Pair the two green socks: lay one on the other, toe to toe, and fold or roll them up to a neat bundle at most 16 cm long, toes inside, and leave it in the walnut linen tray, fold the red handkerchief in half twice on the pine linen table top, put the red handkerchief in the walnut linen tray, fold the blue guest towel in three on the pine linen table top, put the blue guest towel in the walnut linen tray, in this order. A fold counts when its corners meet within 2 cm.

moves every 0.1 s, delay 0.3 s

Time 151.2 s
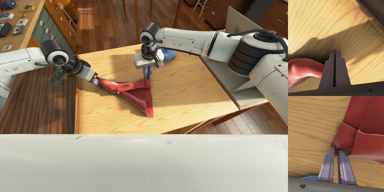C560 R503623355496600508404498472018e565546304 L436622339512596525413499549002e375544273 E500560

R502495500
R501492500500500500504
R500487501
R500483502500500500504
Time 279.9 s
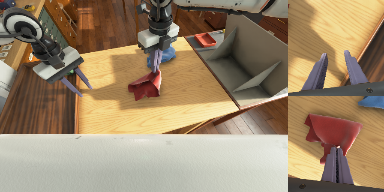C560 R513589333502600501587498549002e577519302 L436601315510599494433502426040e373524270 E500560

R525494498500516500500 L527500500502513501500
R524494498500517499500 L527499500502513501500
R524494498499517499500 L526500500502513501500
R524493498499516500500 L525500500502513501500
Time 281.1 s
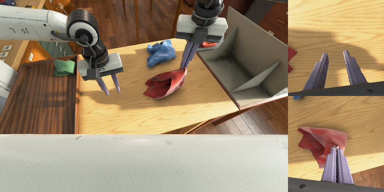C560 R540581330502600499597498477002e601514290 L465602314500600500403500476042e395520292 E500560

hold
hold
hold
hold
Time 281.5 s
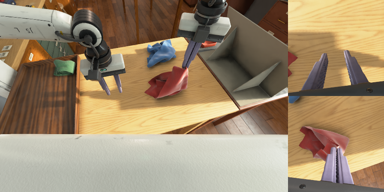C560 R541581330502600498596497472002e602514290 L466602314500600500402500480040e397520293 E500560

R500500500501501500500
L500500499
R500500500500500500500
R500500500
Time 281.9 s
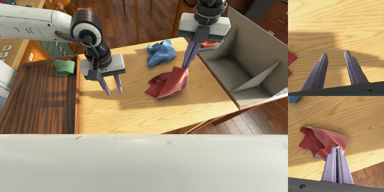C560 R541581330502600499596497472002e602514290 L466602314500600500402500480040e397520293 E500560

hold
hold
hold
hold
hold
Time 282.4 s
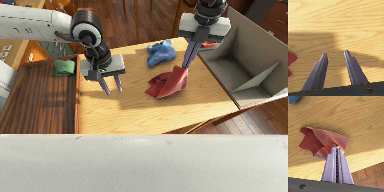C560 R541581330502600499596497471002e602514289 L466602314500600500402500480040e396520293 E500560

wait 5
R500500500502502505500 L511504505500495500500
R500501500504504510500 L522509509500490500500
R501502500505504513500 L527511511500488500500
R500502500505504513500 L526511512500488500500
R499501500504505512500 L525511512500488499500
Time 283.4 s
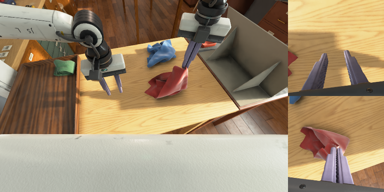C560 R541581330500600500595500470002e604515288 L468602315500600500403500477040e399520294 E500560

R499501500504505512500 L526510512500488499500
R500501500504504512500 L526510512501488500500
R501501500504504512500 L526511513501488500503
R500501500504505513500 L526512513501488500500e529506508
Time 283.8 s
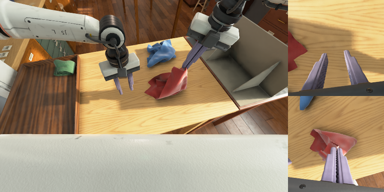C560 R541582330482598508591520465002e614519281 L480607320500600499408500460040e410523301 E500560

R500501500504504512500 L526511514501488499500
R500500500503502507500 L526511512500488499500
L526511511500488500496
L527511512501488500500
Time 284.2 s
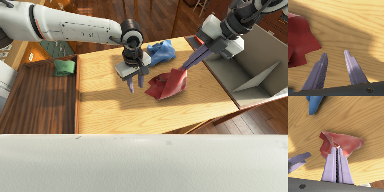C560 R541583330465592516583539460002e622525272 L491612325499600500417499444040e422527305 E500560

L525510512501489500500
L515506507501493499500
L505501503
L500499501
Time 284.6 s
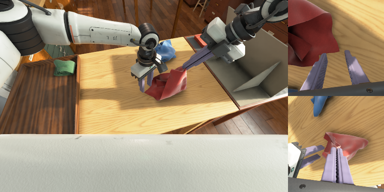C560 R541583330459589519580545460002e625526268 L503617330499600499429499429039e435531306 E500560

L500500500500500500500
L500500500
hold
hold
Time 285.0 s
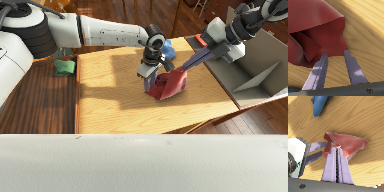C560 R541583330459589519580545460002e625526268 L507619332500600500434500425039e439533306 E500560

hold
L500505500
L499510499501500499500
L499513498
L499512499501500499500
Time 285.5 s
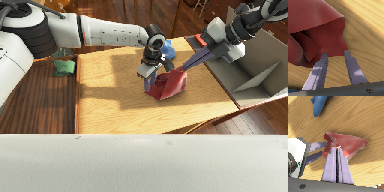C560 R541583330459589519580545460002e625526268 L507619332500600500434500425039e439533306 E500560

L500512499
L500510499501500499500
L500506499
L499505499500500500497
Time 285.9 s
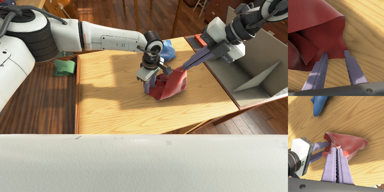C560 R541583330459589519580545460002e625526268 L507623332501600501434501425039e439535306 E500560

L499505499500500501490
L499505499500500501490
hold
L500505500500500500509
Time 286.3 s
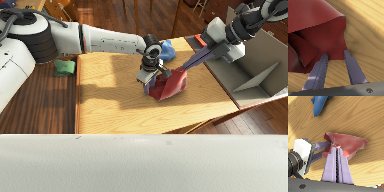C560 R541583330459589519580545460002e625526268 L507625332502600502434503425039e438536307 E500560

hold
hold
hold
hold
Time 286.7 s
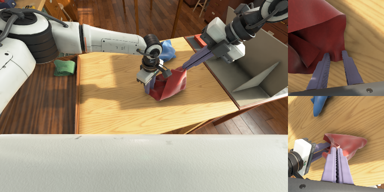C560 R541583330459589519580545460002e625526269 L507625332502600502434502425029e438536307 E500560

hold
hold
hold
hold
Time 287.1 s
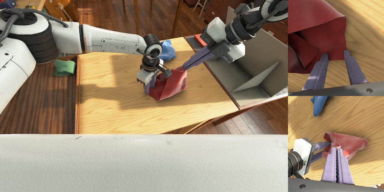C560 R541583330459589519580545460002e624526268 L507625332502600502434502425038e438536307 E500560

L499505499500500500495
hold
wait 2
L499505500500501500495
hold
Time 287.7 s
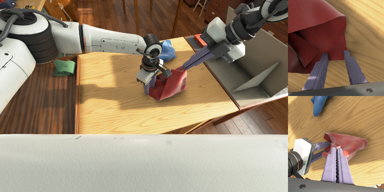C560 R541583330459589519580545460002e624526268 L507625332502600502434503425038e438536307 E500560

L499505500501500500495
hold
L499505500500500501494
hold
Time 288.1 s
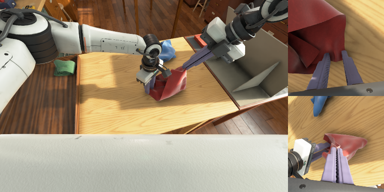C560 R541583330459589519580545460002e625526269 L507625332502600501433502425029e438536307 E500560

L500505500500500500495
hold
L499505500500500501496
L499505500500500501500
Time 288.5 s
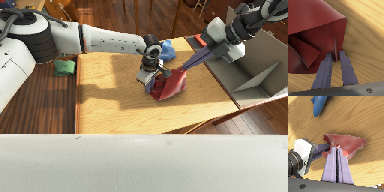C560 R541583330459589519580545460002e624526269 L507625332502600502434502425019e438536307 E500560

L499505500500500500497
hold
L499505499500500501497
hold
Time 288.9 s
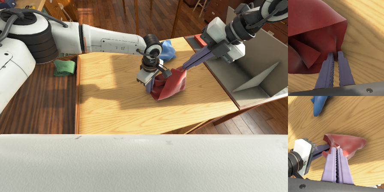C560 R541583330459589519580545460002e624526269 L507625332502600502434503425011e438536307 E500560

L499505499
hold
hold
hold
